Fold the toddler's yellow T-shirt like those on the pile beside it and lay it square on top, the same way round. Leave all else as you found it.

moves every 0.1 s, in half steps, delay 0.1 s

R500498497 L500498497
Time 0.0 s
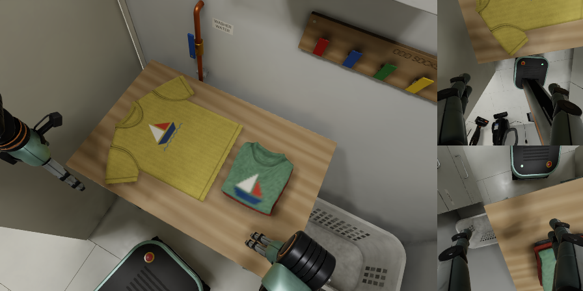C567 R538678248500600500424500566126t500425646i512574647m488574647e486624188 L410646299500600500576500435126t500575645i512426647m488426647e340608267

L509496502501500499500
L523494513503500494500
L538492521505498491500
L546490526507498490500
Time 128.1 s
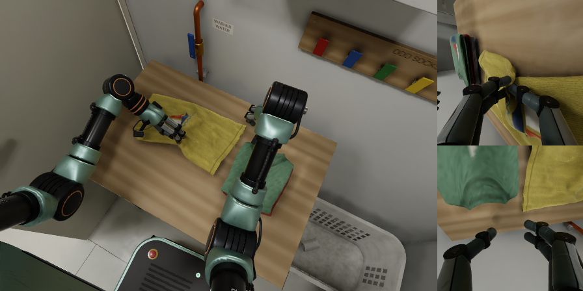C567 R534666338503595530414487549046t500468645i512531647m488531647e507650257 L471693339563571469437571532000t500505642i512494644m488492645e406660283

L545498487500510500500 B500500524
L545496487500510500500 B500500524
L543496488500510500500 B500500524
L541498488500508500500 B500500522
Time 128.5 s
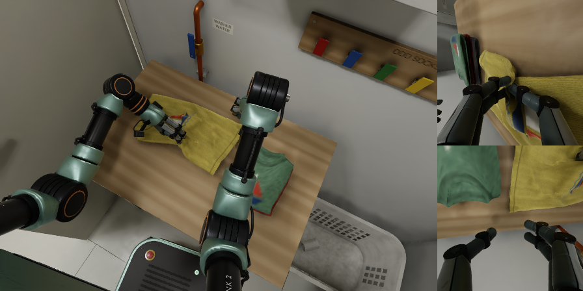C567 R525666344501595530411487543046t500468645i512531647m488531647e504650261 L472693339563571468437571532000t500505642i512494644m488492645e409657282

L538498488500508500500 B500500521
L536498490503508500500 B500500520
L534496490503508500500 B500500519
L531498490500506500500 B500500517
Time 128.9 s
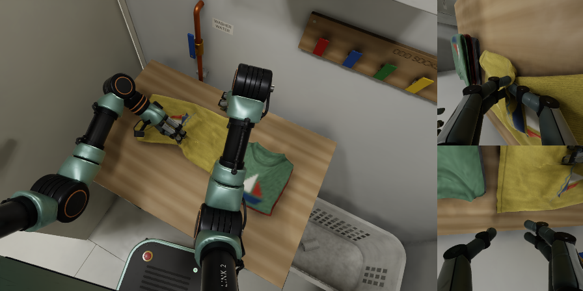C567 R517666349499595530408487538046t500468645i512531647m488531647e501650265 L472693339563571469437570532000t500505642i512494644m488492645e410655281

L527498492500506500500 B500500515
L522498493500504500500 B500500512
L518498492500504500500 B500500510
L514498494 B500500508
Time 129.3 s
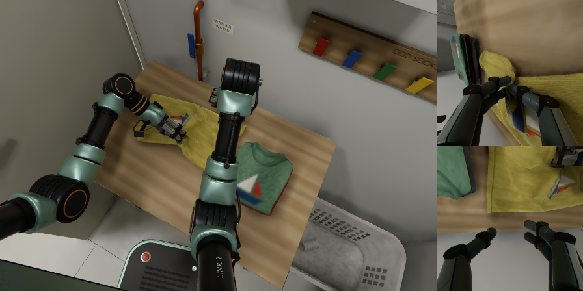C567 R511666352498595530407487534046t500468645i512531647m488531647e499650267 L472693339563571469437570532000t500505642i512494644m488492645e411653281

L510498495500502500500 B500500506
L506498497500502500500 B500500504
L503498497
hold
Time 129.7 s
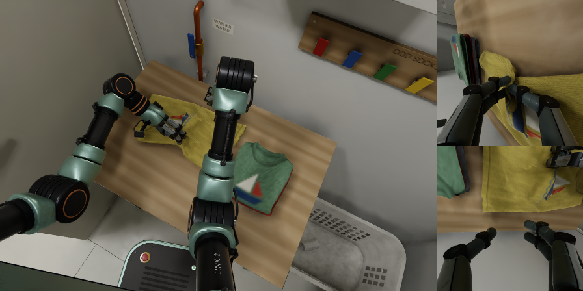C567 R509666353497595530406487532046t500468645i512531647m488531647e498650268 L472693339563571468437570532000t500505642i512494644m488492645e411652281

hold
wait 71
R497500500t500499500
R485512508494502503500
R470524518487504505500t500498500i500501500m500501500
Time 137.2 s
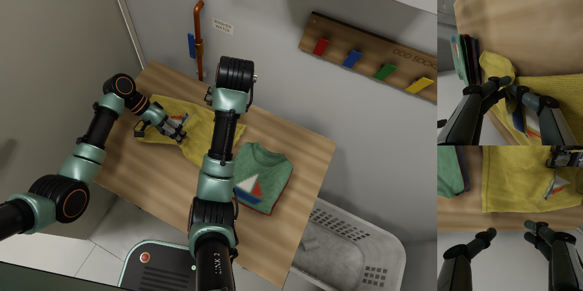C567 R509667354497595530406487532046t500468645i512531647m488531647e498649268 L472693339563571469437570532000t500505642i512494644m488492645e412652281

R463532526485504505500
R463534526486504506500i500502500
R463534526486506506500t500499500m500501500
R461534524487506505500i500501500
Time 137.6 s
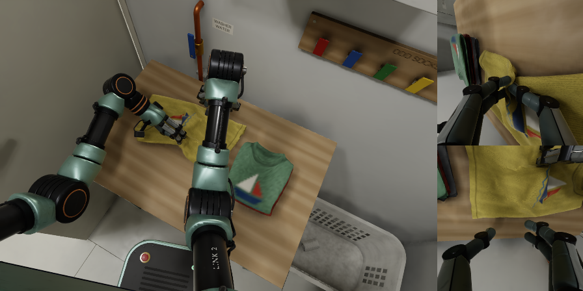C567 R501674359494598519408487537048t500467645i512532647m488532647e496644274 L472693339563571469437570532000t500505642i512494644m488492645e412652281

R459538524489504500500
R456542525490504496500
R453544528491506495500
R456542527491506495500
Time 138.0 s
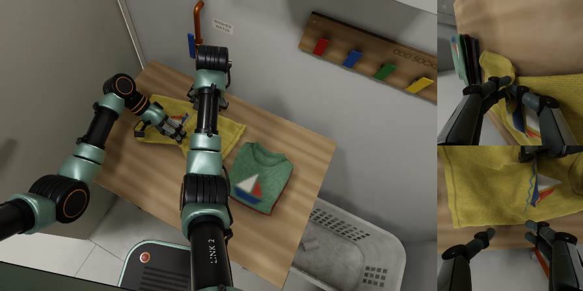C567 R493683365495599511409491541049t500466645i512533647m488533647e493636280 L472693339563571469437570532000t500505642i512494644m488492645e412652281

R470538518494504495500
R482532508497502497500
R489530500500502497500
R490528502500504497500
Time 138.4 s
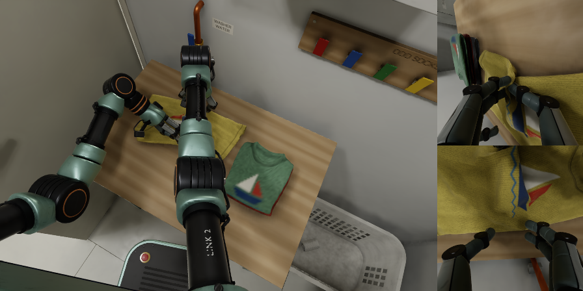C567 R487691368498600506410495544049t500466645i512533647m488533647e492629285 L472693339563571469437570532000t500505642i512494644m488492645e412652281

R493524499
R499518499
R501516496
R501514496
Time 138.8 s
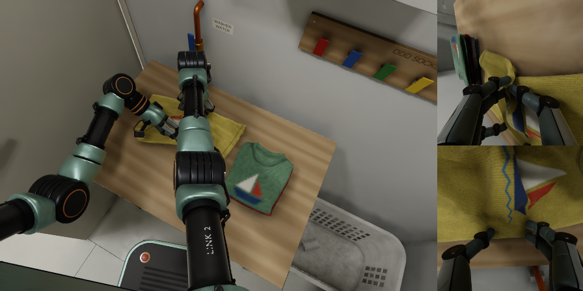C567 R486697369499600506411497546049t500466645i512533647m488533647e492626286 L472693339563571468437570532000t500505642i512494644m488492645e412652281

R501510496500500497500
R501506496
R500504497
R501504496
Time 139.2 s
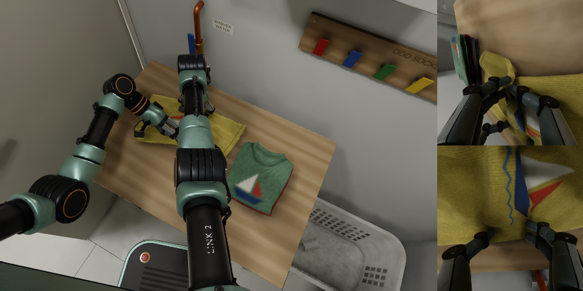C567 R486698369500600506411498546049t500466645i512533647m488533647e493624288 L472693339563571469437570532000t500505642i512494644m488492645e412652281

Rm500501500
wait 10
Rt500499501
hold
hold
Rt500499500
Ri500501501
hold
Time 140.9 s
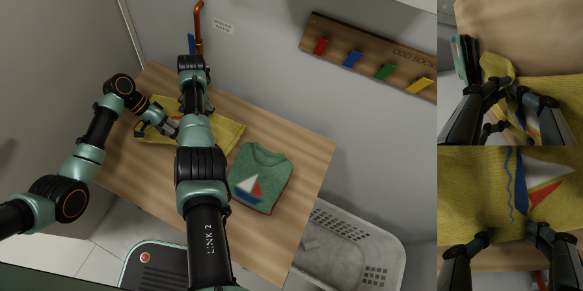C567 R486699369500600506411498545050t500466646i512533647m488533646e493624288 L472693339563571469437570532000t500505642i512494644m488492645e412652281

Rm500501499
hold
hold
hold
Rm500501501
Ri500501500
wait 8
Ri500501500m500500501
hold
hold
hold
Rm500500499
hold
hold
hold
hold
R500504494500500503500
R500504494502500504500t500500499i500499500
Rt500506499i500496500m500496500
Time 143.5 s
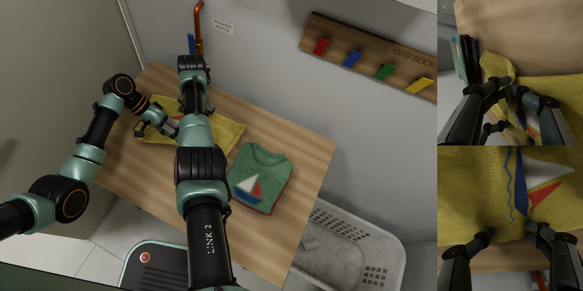C567 R486699369500600506411497546050t500466645i512533646m488533646e493624287 L472693339563571469437570532000t500505642i512494644m488492645e412652281

Rt500512498i500491499m500492499
R500504494t500520495i500485497m500485497
Rt500524492i500481495m500481495
Rt500516496i500486497m500486497
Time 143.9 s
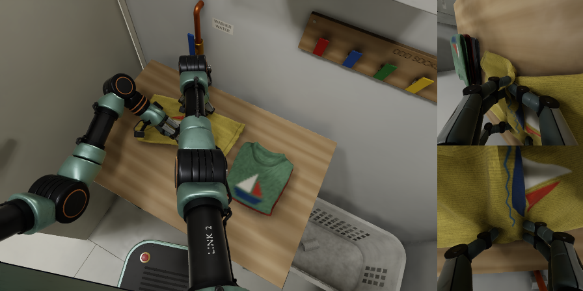C567 R486699369499600507411496546026t500480642i512523645m488523645e493625287 L472693339563571468437570532000t500505642i512494644m488492645e412652281

Rt500506499i500493499m500494499
R501498496501498501500t500496503i500501501m500502502
Rt500489505i500507503m500507503
Rt500485505i500510503m500511503
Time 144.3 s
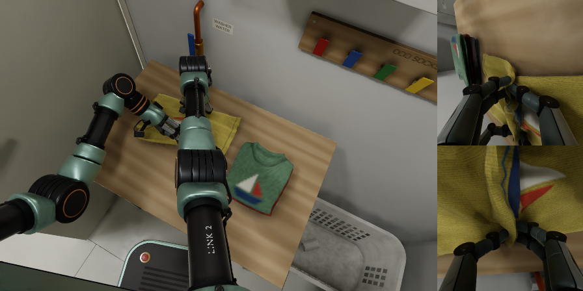C567 R486699369498600507411495545013t500486642i512516644m488517644e493626287 L472693339563571469437570532000t500505642i512494644m488492645e412652281

R500500494t500487504i500509503
Rt500489503i500508502m500507502
Ri500505502m500503502
Rt500496502i500502501m500502501
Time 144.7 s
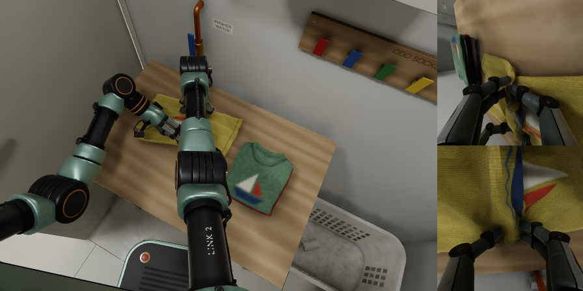C567 R486699369498600507411495545030t500477644i512524646m488525646e493626286 L472693339563571469437570532000t500505642i512494644m488492645e412652281

Rt500504500i500496500m500496499
Rt500512496i500490497m500489496
Rt500519493i500484495m500484495
hold
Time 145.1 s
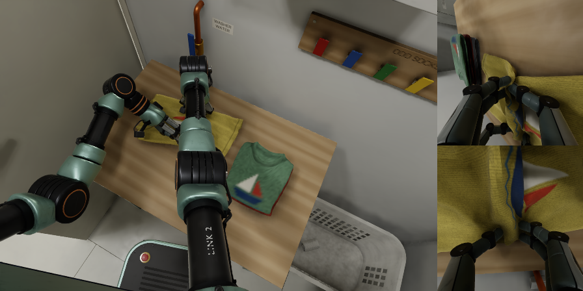C567 R486699369498600507411495545009t500489641i512515644m488515644e493626286 L472693339563571468437570532000t500505642i512494644m488492645e412652281

Rt500506499i500493499m500494499
Rt500500502i500498501m500499501
Rt500497503i500500502m500501502
R501500496t500497502i500501501
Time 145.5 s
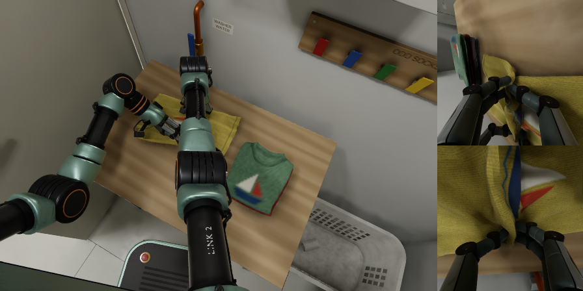C567 R486699369498600507411495545008t500489642i512513644m488514645e493626286 L472693339563571469437570532000t500505642i512494644m488492645e412652281

Rt500497502i500501501m500501501
Ri500501501
Rt500497502m500501501
Rt500497502
Rm500501501
Ri500501501
hold
hold
hold
hold
hold
hold
hold
hold
hold
hold
hold
hold
hold
hold
hold
Rt500497501
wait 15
Rt500497501i500502501m500501500
Rt500496501
R501502496500502503500t500495501i500503501
Rt500497501i500502501
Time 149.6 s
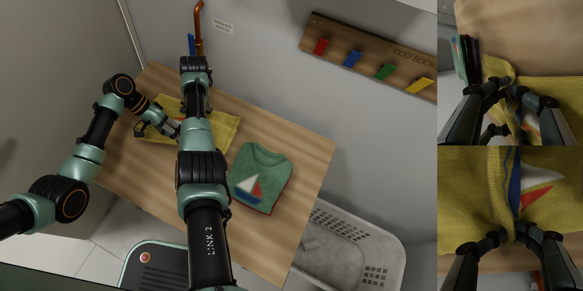C567 R486699369498600507411495545012t500486644i512514645m488516646e493626286 L472693339563571469437570532000t500505642i512494644m488492645e412652281

R501502496500500500500t500502500i500499500m500497499
R500502494t500509497i500493498m500492497
Rt500517492i500486494m500485494
Rt500524487i500480491m500480491
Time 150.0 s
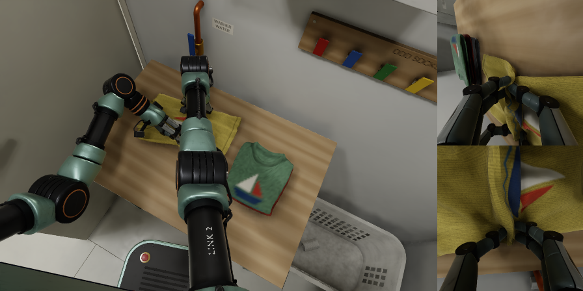C567 R486699369497600507411494545005t500490643i512512645m488512645e493627286 L472693339563571469437570532000t500505642i512494644m488492645e412652281

Ri500481492m500481492
R500500494501500501500t500522488
Rt500522487
hold
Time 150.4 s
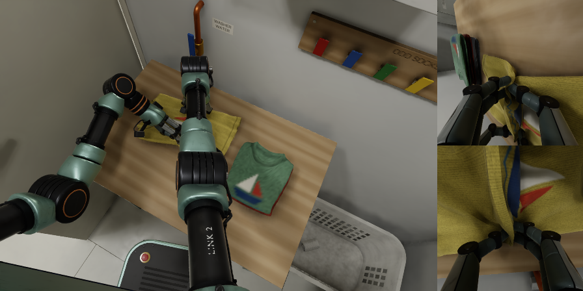C567 R486699369497600508411494545002t500491643i512510644m488511645e493628286 L472693339563571469437570532000t500505642i512494644m488492645e412652281

Rt500523487i500482491m500481491
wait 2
R501498496
R501494496
R501488496
R501482496500498500500
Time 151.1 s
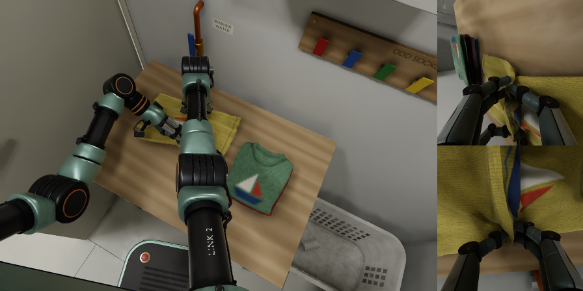C567 R486698369497600508411494545002t500491643i512510644m488511645e493628285 L472693339563571468437570532000t500505642i512494644m488492645e412652281

R501478496501498501500
R501480496
R503482497
R501480499499498501500
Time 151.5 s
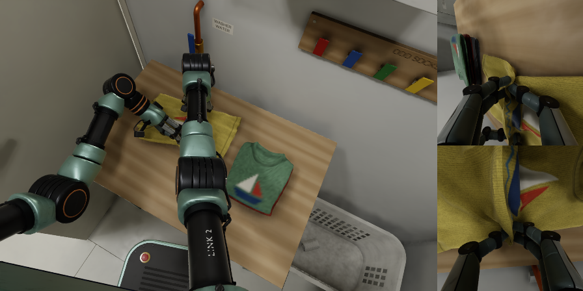C567 R487695369496600508411493544002t500491643i512510644m488511645e493630284 L472693339563571469437570532000t500505642i512494644m488492645e412652281

R501480499
hold
R501494496501500501500
hold
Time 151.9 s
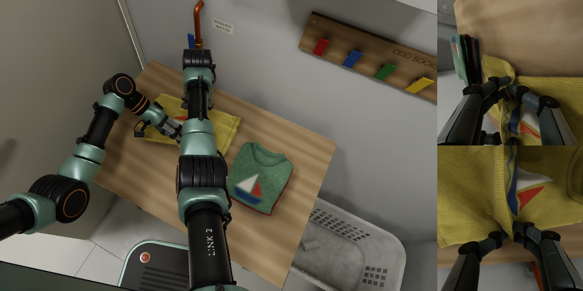C567 R487692369495600508410492543002t500491643i512510644m488511645e493630285 L472693339563571468437570532000t500505642i512494644m488492645e412652281

hold
hold
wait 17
R500492497 L500492497
R500480497e502478504 L500482497e499480504
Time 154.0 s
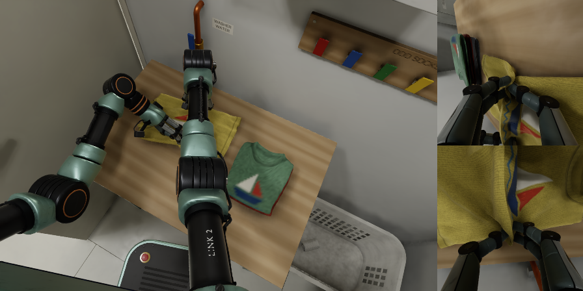C567 R487692369495600508410492543002t500491643i512510644m488511645e493630284 L472692339563571469437570532000t500505642i512494644m488492645e412652281

R500466497e502460504 L500466497e499462504
R498452496e500450503 L500452497e500450506
R500444494e500452503 L500444497e500452506
R500442497e500452503 L500444497e500454506
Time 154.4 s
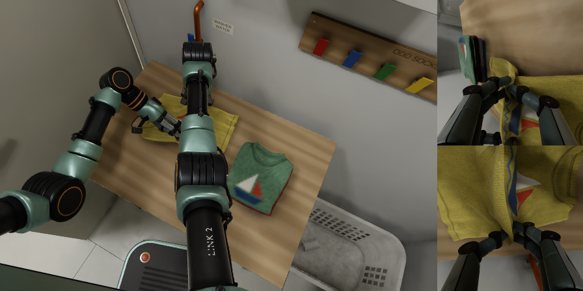C567 R487683369495600508410492543002t500491643i512510644m488511645e493622284 L472684339563571468437570532000t500505642i512494644m488492645e412644281

R500452497e502452504 L500452500e500456506
R500456497e502452504 L500456500e499454504
R501458496e502452504 L500458497e499454504
R501456496e502452504 L500456497e499454504
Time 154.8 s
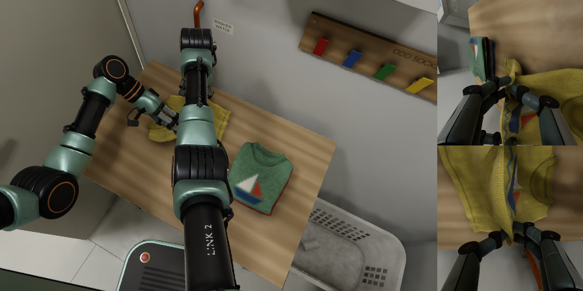C567 R487674369495600508410492543002t500491643i512510644m488511645e493613284 L472674339563571468437570532000t500505642i512494644m488492645e412635281

R501454496e502452504 L500456497e499454504
R498456496e502452504 L500456497e499454504
R498458496e502452504 L500458497e499456504
R500462497e502450504 L499462499e499454504
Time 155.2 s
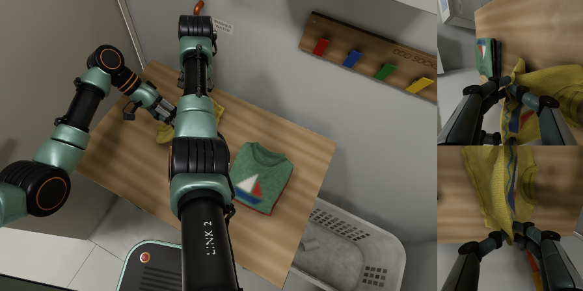C567 R487664369495600508410492543002t500491643i512510644m488511645e493605284 L472665339563571468437570532000t500505642i512494644m488492645e412627281

R500474497e503458506 L499476499e497462506
hold
hold
hold
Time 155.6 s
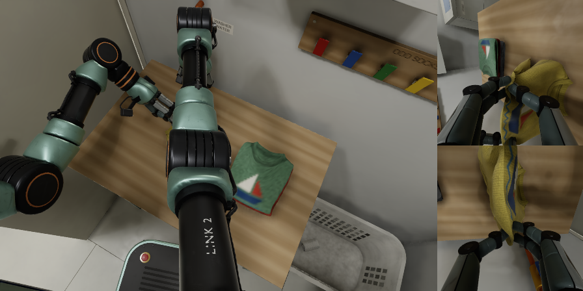C567 R487663369495600508410492543002t500491643i512510644m488511645e493600284 L472663339563571468437570532000t500505642i512494644m488492645e411622281

hold
hold
hold
hold
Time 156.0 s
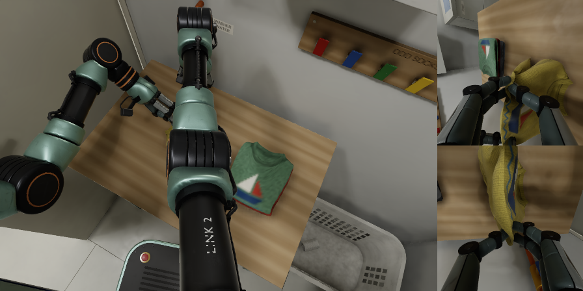C567 R487663369495600508410492543002t500491643i512510644m488511645e493600284 L472663339563571469437570532000t500505642i512494644m488492645e411622281

hold
hold
hold
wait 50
R501492496e502488504 L500492497e500490506
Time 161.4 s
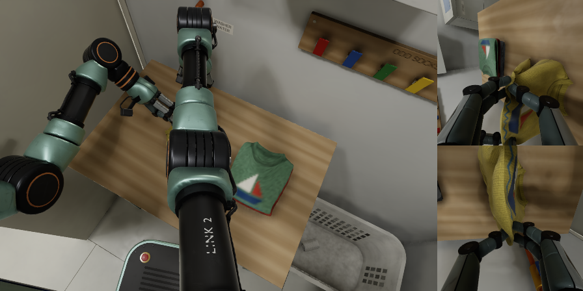C567 R487662369495600508410492543002t500491643i512510644m488511645e493600284 L472663339563571468437570532000t500505642i512494644m488492645e412622281

R501478496e502474504 L500478497e500478506
R501462496e502460504 L500462497e500462506
R498450496e502452504 L501450496e502454504
R498442496e500450503 L501444496e502452504
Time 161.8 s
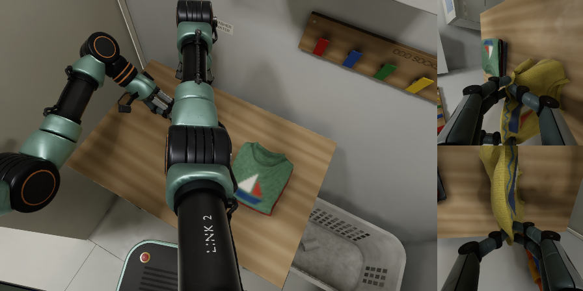C567 R487656369495600508410492543002t500491643i512510644m488511645e493594284 L472656339563571468437570532000t500505642i512494644m488492645e412617281

R498448496e502450504 L500448497e500452506
R501452496e502450504 L499452499e500454506
R501456496e502450504 L499456499e499454504
R500454497e502450504 L500456497e499454504
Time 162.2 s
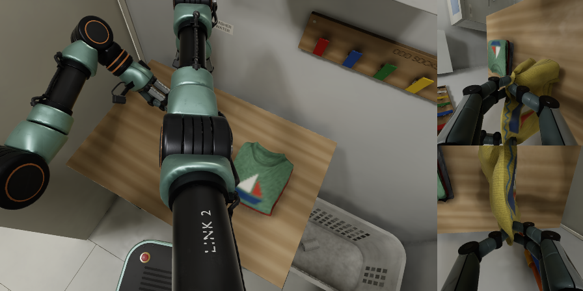C567 R487646369495600508410492543002t500491643i512510644m488511645e493586284 L472646339563571469437570532000t500505642i512494644m488492645e412608281

R500454497e502450504 L500454497e500452506
R500456497e502450504 L500456497e500454506
R500460494e502452504 L500460497e499454504
R500468494e503450506 L500470497e497454506
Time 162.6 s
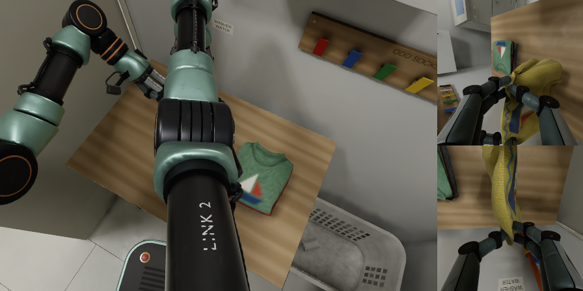C567 R487637369495600508410492543002t500491643i512510644m488511645e493576284 L472638339563571469437570532000t500505642i512494644m488492645e412599281

L500484497
R500494497
hold
hold
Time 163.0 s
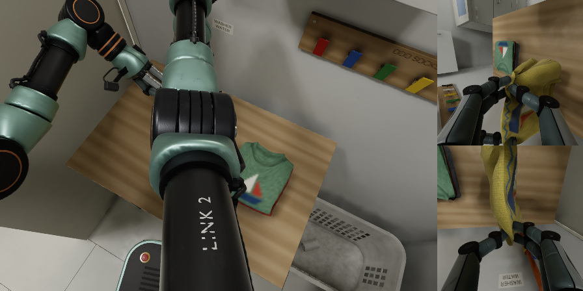C567 R487636369495600508410492543002t500491643i512510644m488511645e493573284 L472636339563571468437570532000t500505642i512494644m488492645e412595281

hold
hold
L498496496
hold
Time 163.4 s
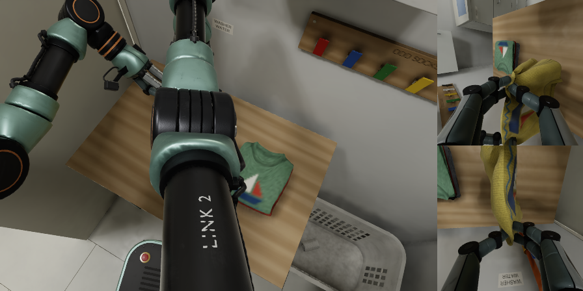C567 R487636369495600508410492543002t500491643i512510644m488511645e493573284 L472636339563571469437570532000t500505642i512494644m488492645e412595281

hold
hold
hold
R501496496
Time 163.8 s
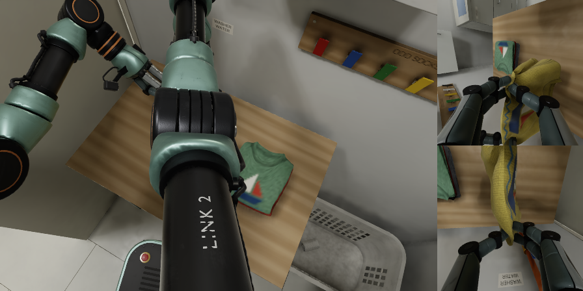C567 R487636369495600508410492543002t500491643i512510644m488511645e493573284 L472636339563571468437570532000t500505642i512494644m488492645e412596281

hold
hold
hold
hold
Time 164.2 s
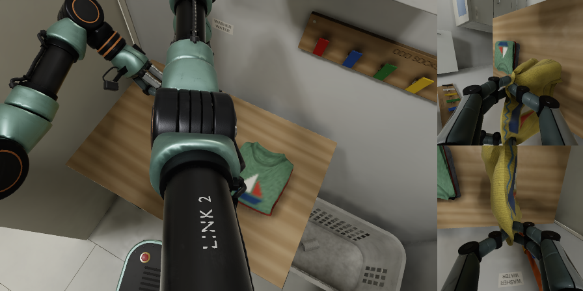C567 R487636369495600508410492543002t500491643i512510644m488511645e493573284 L472636339563571469437570532000t500505642i512494644m488492645e412596281

hold
hold
hold
hold
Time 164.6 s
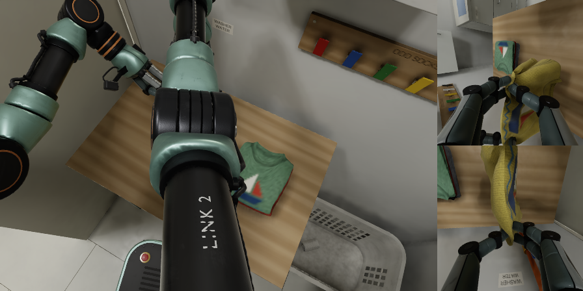C567 R487636369495600508410492543002t500491643i512510644m488511645e493573284 L472636339563571468437570532000t500505642i512494644m488492645e412596281

hold
hold
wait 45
R500496497500504500500 L496498502504504501500
R500496500500508503500 L490496505509506502500
